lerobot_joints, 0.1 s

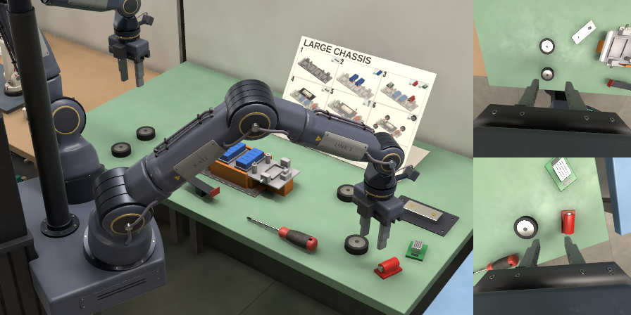R joints 13 44 -13 65 -10 64 -22, 555 -424 82, -1 0 -100, 6 -100 0, 45. L joints 1 -8 -9 115 -22 71 19, 310 328 218, 0 0 -100, 37 -93 0, 48. Torso joints 530. Base. Camera -327 -1349 1101, 42 73 -54, 86 -51 -1
{"right_j1.pos": 13.2, "right_j2.pos": 43.7, "right_j3.pos": -13.4, "right_j4.pos": 65.4, "right_j5.pos": -10.3, "right_j6.pos": 64.5, "right_j7.pos": -21.6, "right_grip.pos": 41, "left_j1.pos": 0.9, "left_j2.pos": -7.8, "left_j3.pos": -8.9, "left_j4.pos": 115.1, "left_j5.pos": -22.0, "left_j6.pos": 70.5, "left_j7.pos": 18.8, "left_grip.pos": 44, "t1.pos": 530.2, "forward.pos": 0.0, "left.pos": 0.0, "turn_left.pos": 0.0}

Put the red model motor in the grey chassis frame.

{"right_j1.pos": 16.5, "right_j2.pos": 48.0, "right_j3.pos": -12.8, "right_j4.pos": 58.7, "right_j5.pos": -9.7, "right_j6.pos": 65.7, "right_j7.pos": -24.8, "right_grip.pos": 41, "left_j1.pos": 0.8, "left_j2.pos": -7.7, "left_j3.pos": -8.9, "left_j4.pos": 115.1, "left_j5.pos": -22.2, "left_j6.pos": 70.6, "left_j7.pos": 19.0, "left_grip.pos": 44, "t1.pos": 530.3, "forward.pos": -0.1, "left.pos": 0.0, "turn_left.pos": 0.0}
